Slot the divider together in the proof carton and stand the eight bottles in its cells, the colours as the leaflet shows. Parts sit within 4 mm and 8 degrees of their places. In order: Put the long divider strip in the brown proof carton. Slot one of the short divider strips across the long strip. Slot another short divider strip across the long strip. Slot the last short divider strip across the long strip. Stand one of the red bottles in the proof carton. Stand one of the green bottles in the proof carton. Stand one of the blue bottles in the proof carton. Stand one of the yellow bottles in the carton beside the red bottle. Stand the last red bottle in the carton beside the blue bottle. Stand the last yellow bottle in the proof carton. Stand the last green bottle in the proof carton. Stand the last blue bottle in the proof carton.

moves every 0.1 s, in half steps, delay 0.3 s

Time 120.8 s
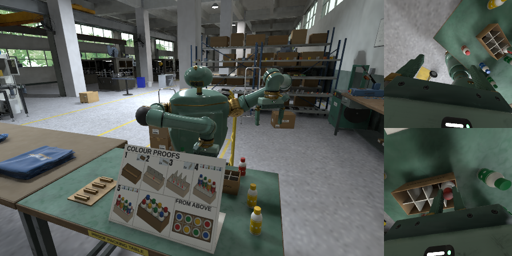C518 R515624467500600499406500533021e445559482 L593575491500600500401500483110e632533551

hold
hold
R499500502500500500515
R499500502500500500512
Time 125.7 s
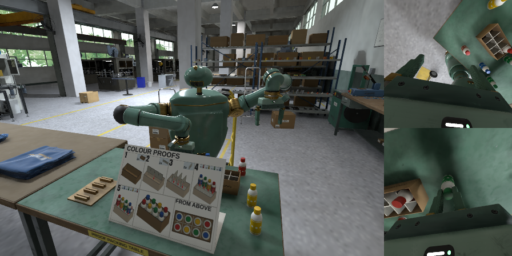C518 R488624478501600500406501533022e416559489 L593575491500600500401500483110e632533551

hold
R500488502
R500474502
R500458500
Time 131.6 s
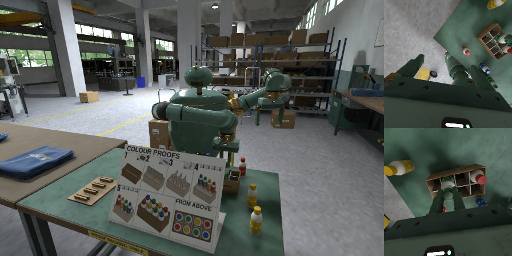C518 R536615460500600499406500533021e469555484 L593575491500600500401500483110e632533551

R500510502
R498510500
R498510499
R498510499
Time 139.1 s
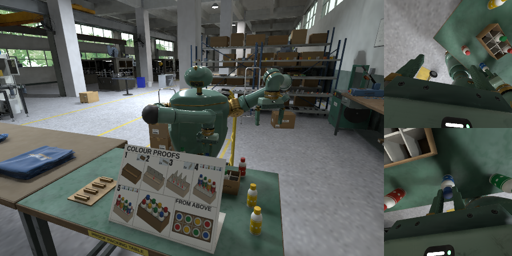C518 R520623506500600499406500533021e452557482 L593575491500600500401500483110e632534551

R500420500
R501418498
R505426488
R517448467
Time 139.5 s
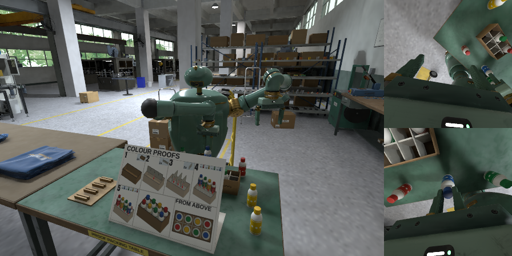C518 R520611505500600499406501533021e451550484 L593575491500600500401500483110e632533551

R531472447
R537488433
R538494429
R538498427
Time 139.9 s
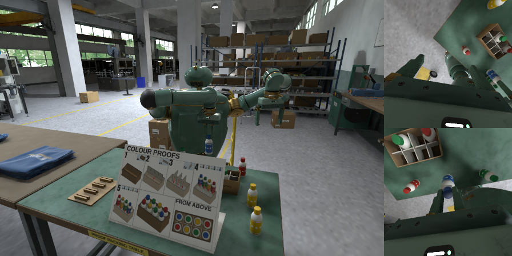C518 R522595502500600499406500533021e451541487 L593575491500600500401500483110e632533551

R538502425
R538504425
R540504427
R540502427
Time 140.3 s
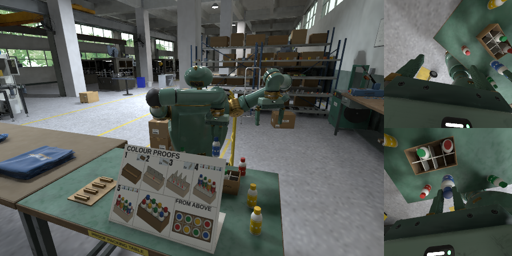C518 R530594487500600500406500533021e458540488 L593575491500600500401500483110e632533551

R538502427
R537504430498502499500
R533510432
R522530454
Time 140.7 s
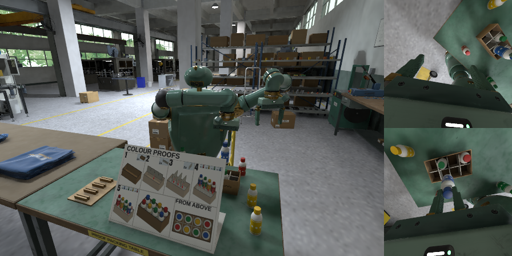C518 R539594470500600500406500533021e469542489 L593575491500600500401500483110e632533551

R509548479
R501546494
R498530499
R500514500
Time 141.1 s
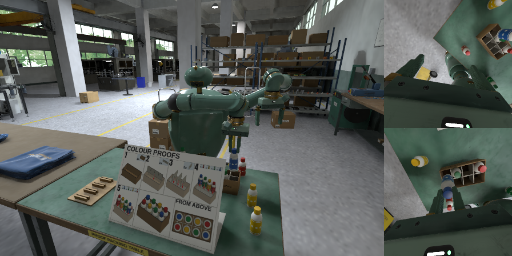C518 R546597457500600500406500534021e482547492 L593575491500600500401500483110e632533551

hold
hold
hold
R499502502
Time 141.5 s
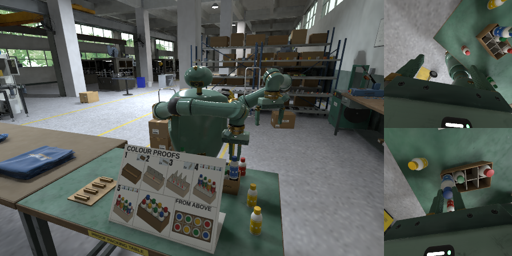C518 R546604456500600499406501534021e482551490 L593575491500600500401500483110e632533551

R500504502
R500504502
R500504502
hold
R500500500
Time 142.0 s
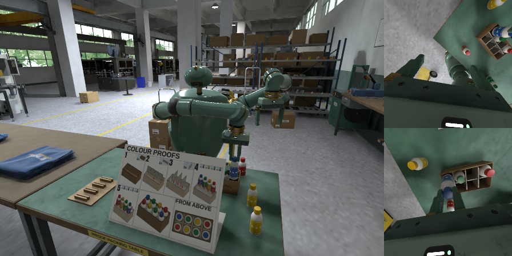C518 R546605456500600499406500534021e482551490 L593575491500600500401500483110e632534551

hold
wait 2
R500500502
R500502502
R500504502
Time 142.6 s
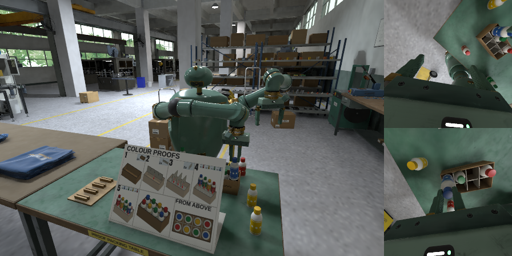C518 R546606456500600499406500534021e482552490 L593575491500600500401500483110e632534551

R500506502
R498508500
R498508500
R499508502
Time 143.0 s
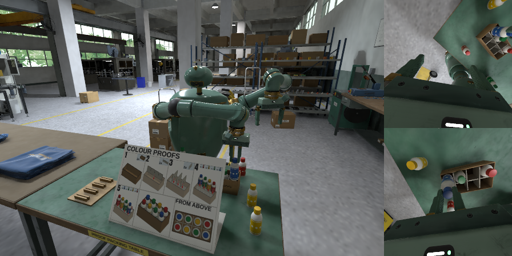C518 R546607456500600499406500534021e482552490 L593575491500600500401500483110e632534551

R500508502
R500510502
R500510502
R498510500
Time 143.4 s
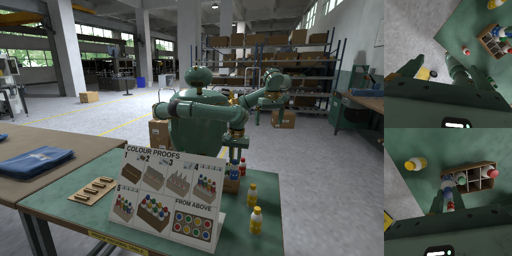C518 R546609456500600499406500534021e482553489 L593575491500600500401500483110e632534551

R498510500
R500510502
R500510502
R500510502
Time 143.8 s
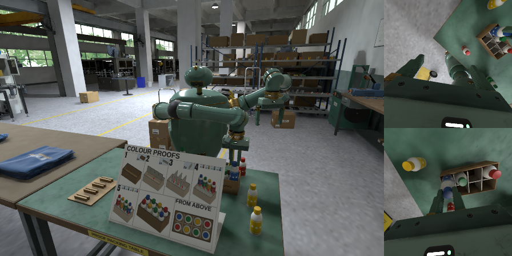C518 R546611456500600499406500534021e482554489 L593575491500600500401500483110e632534551

R498510500
R498508500
R500508500
R500508502
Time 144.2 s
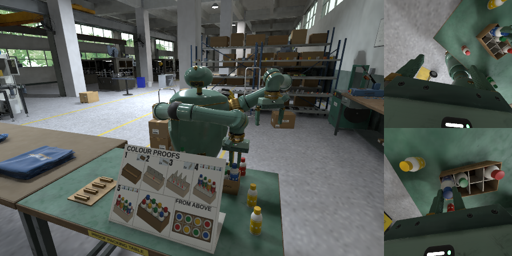C518 R547614456500600499406500534021e482556488 L593575491500600500401500483110e632534551

R500508502
R500510500
R500510500
R500510502
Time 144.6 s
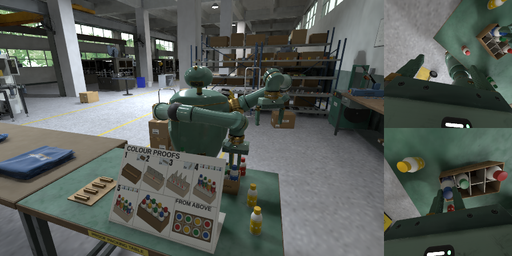C518 R547616456500600499406500534021e481557488 L593575491500600500401500483110e632534551

R500508502
R498508500
R498510499
R498510499
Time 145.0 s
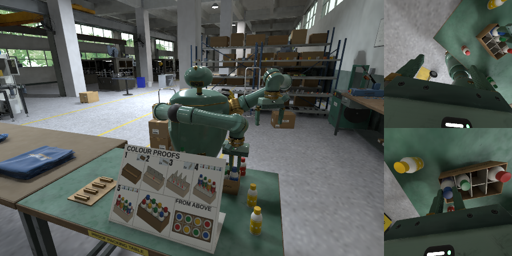C518 R547619456500600499406500534021e482558488 L593575491500600500401500483110e632534551

R498510500
R499510502
R499508502
R500506500
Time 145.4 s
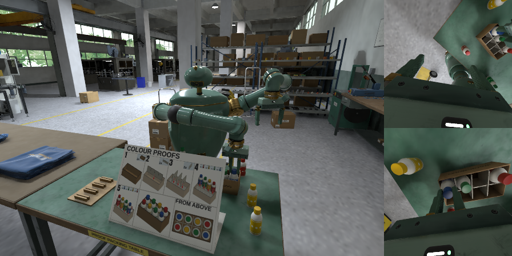C518 R546621456500600499406500534021e481560488 L593575491500600500401500483110e632534551

hold
R500502502
R500504502
hold
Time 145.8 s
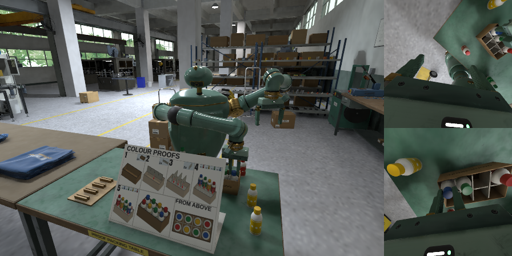C518 R546623456500600499406500534021e481561487 L593575491500600500401500483110e632534551

R500498500
hold
hold
R499498502
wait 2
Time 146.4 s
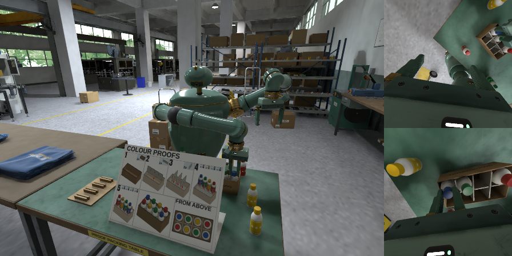C518 R547623456500600499406500534021e481561487 L593575491500600500401500483110e632534551

R500500500500500500514
R500500500500500500512
hold
hold
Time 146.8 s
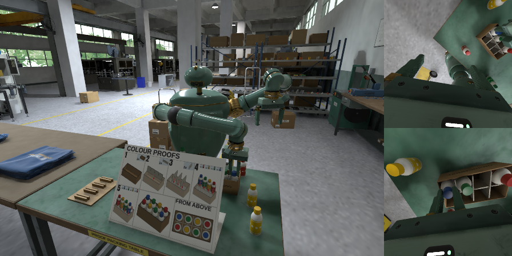C518 R546623456500600499406501534024e481561487 L593575491500600500401500483110e632534551

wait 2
R499486502
R499472502500500500503
R499466502
R495466505
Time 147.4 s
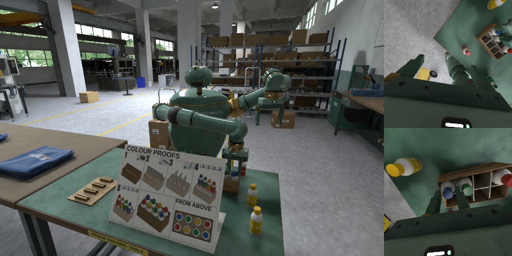C518 R546623456500600499406500534033e481561487 L593575491500600500401500483110e632534551

R480458509
R463452515
R439464527500496500500
R420482536500490502503 L498500500500500500496
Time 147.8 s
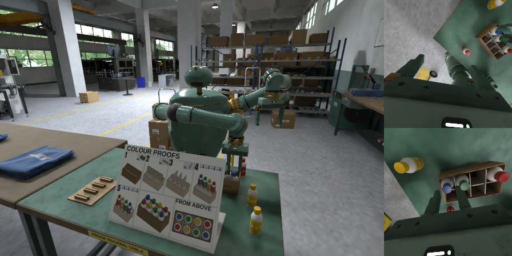C518 R546617457500600499406501534036e481557488 L593575491500600500401500483110e632534551

R414494535502488501500 L494504491500504500500
R411500534502488500500 L487510479500508500492
R410498536502486501500 L477520462500514500500
R410494536502486501505 L467528450500520500489
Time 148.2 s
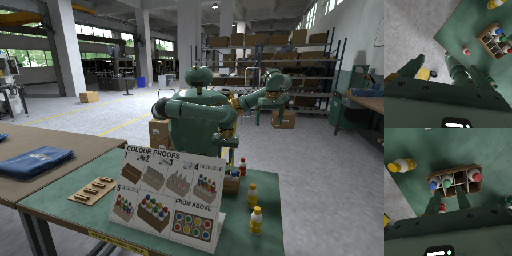C518 R534610462500600498405501530039e465550485 L593575491500600500401500483106e632534551

R410496536502486501500 L463536441498524500500
R408498538500486502500 L459540434498528500489
R408496538500488502500 L460540427498528500500
R408494537502488501500 L461540425498528499490
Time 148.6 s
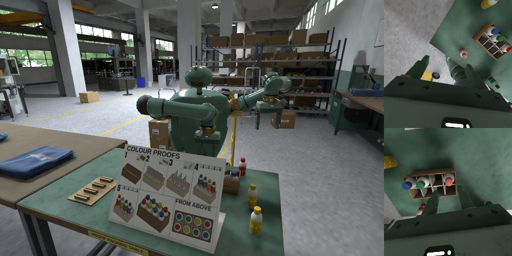C518 R514609469501600499402501521044e444547485 L589579483500600501400500494087e628535542

R410494538502486501500 L459544423498528499500
R412496538502486501500 L457546426498528500489
R412496538502486501500 L458546428498530500500
R415496539502486501500 L460546429496530501493
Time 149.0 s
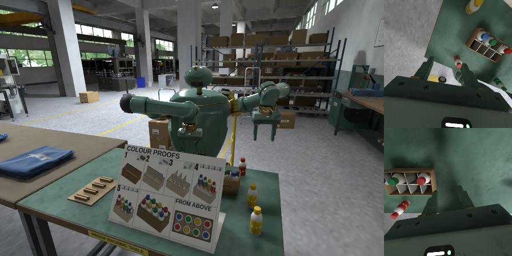C518 R494608477501600498401501511044e423546490 L580588468500600501401500515066e619540527

R422496533500488502500 L460550427496528501500
R432496527500488502500 L460552427498526500500
R449498518502492501500 L462556429498522500500
R466500512502494501500 L468562434496516499500
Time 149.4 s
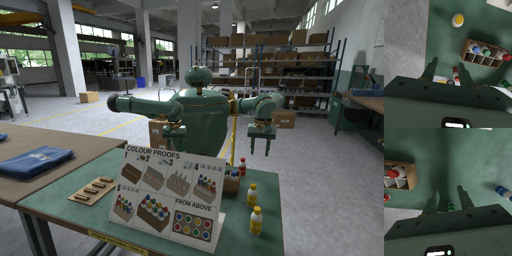C518 R475607485501600499400501501044e405547500 L571598451500600501407499536048e607549514

R483500508 L478564452496508499500
L487560470
L494548483
L498532490498500499494
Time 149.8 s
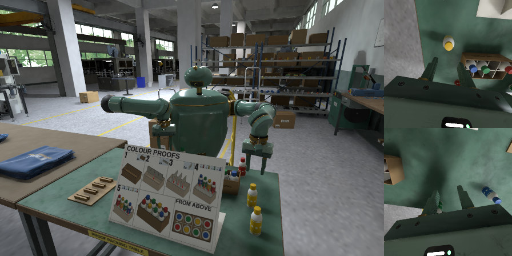C518 R464607489501600499400501494044e394550509 L563611436499600501414499551048e588561503

L501522494
L500516498
L500508500
hold
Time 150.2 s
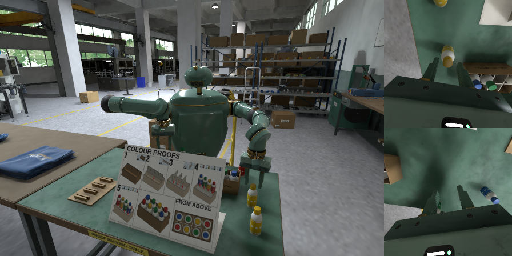C518 R463607489500600500400500493044e394550509 L561622432500600500414500552042e580568501

hold
hold
hold
L500498502
L500496502
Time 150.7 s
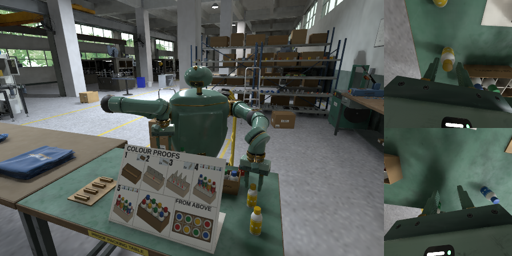C518 R463607489500600500400500493044e394550509 L561625431500600500415500552042e580569501

hold
hold
hold
L500500502500500500496
hold
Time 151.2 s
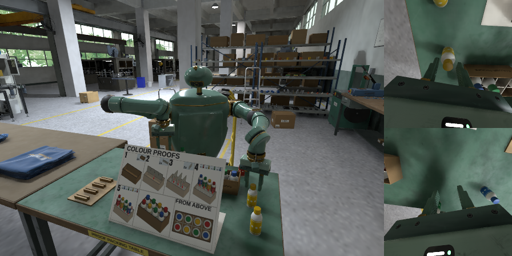C518 R463607489500600500400500493044e394550509 L561624431500600500414500552042e580569501

L500498502500500500496
hold
L500498500500500500496
hold
L499500502500500500496
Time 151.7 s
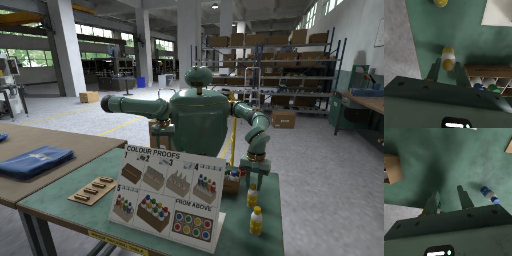C518 R463607489500600500400500493044e394550509 L561624431500600500414500552034e581569501

hold
L500498500500500500496
L500498500
L500498502500500500496
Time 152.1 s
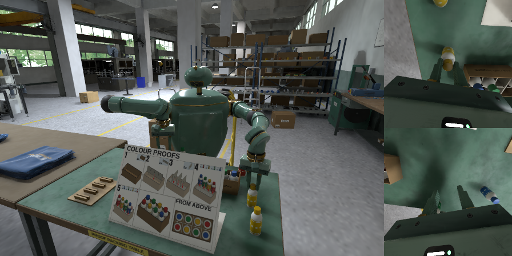C518 R463607489500600500400500493044e394550509 L561624431500600500414500552026e580569501

hold
L500498500500500500496
L498500500500500500505
hold
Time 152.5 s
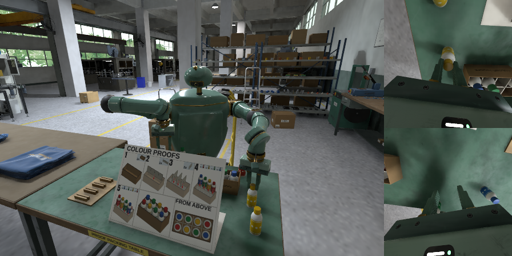C518 R463607489500600500400500493044e394550509 L561624431500600500414500552022e580569501

L502498501
hold
L500492502
L499482502
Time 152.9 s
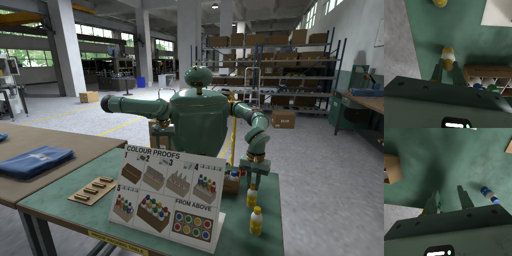C518 R463607489500600500400500493044e394550509 L561624431500600500414500552022e580569501

L501464504
L501448504
L502434508
L501424514
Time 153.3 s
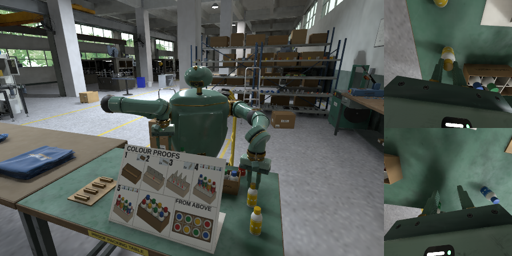C518 R463607489500600500400500493044e394550509 L561623431500600500414500552022e580568501

L501420520500500502500e517450510
L497422523
L483430531
L465448543
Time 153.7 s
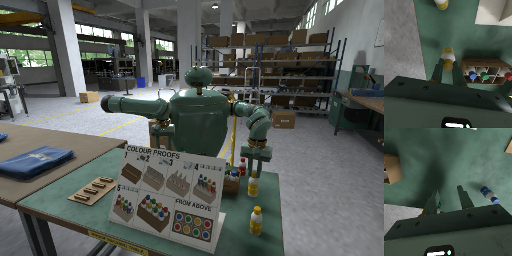C518 R463607489500600500400500493044e394550509 L561609433500600500414500552022e582561502

L451468551
L439486554
L430498552
L429500548
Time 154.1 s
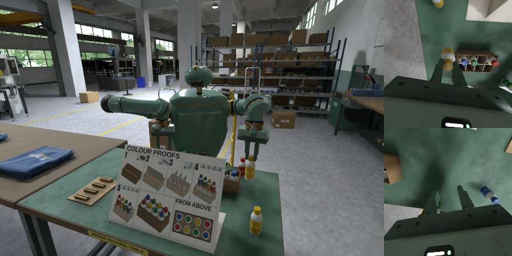C518 R463607489500600500400500493044e394550509 L557594440500600499414500552022e587551505

L432500549
L434498551
L438500550
L437508548
